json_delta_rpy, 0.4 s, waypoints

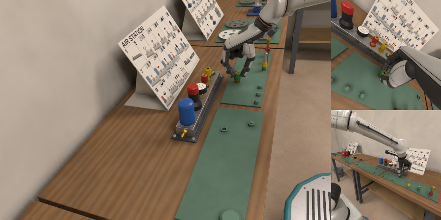R 562 -182 45, 0 0 -100, 100 1 0, 17, tips 22 46 176, 33 86 178, 9 83 178, -14 57 87, -29 56 78. Base. Camera 396 801 598, 38 -72 -58, -92 -37 -13

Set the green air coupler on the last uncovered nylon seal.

{"arm": {"position": {"x": -0.1, "y": 0.6, "z": 17.3}, "grip": 0.02, "thumb": {"thumb_x": 0.0, "thumb_y": 9.3, "thumb_z": -2.1}, "index": {"index_x": -0.7, "index_y": -3.2, "index_z": -0.9}, "middle": {"middle_x": -0.1, "middle_y": -5.7, "middle_z": -2.0}, "ring": {"ring_x": -0.5, "ring_y": 1.0, "ring_z": -5.1}, "little": {"little_x": -0.1, "little_y": 0.6, "little_z": -3.9}}, "base": {"forward": -0.2, "left": -0.2, "turn_left": 0.0}}
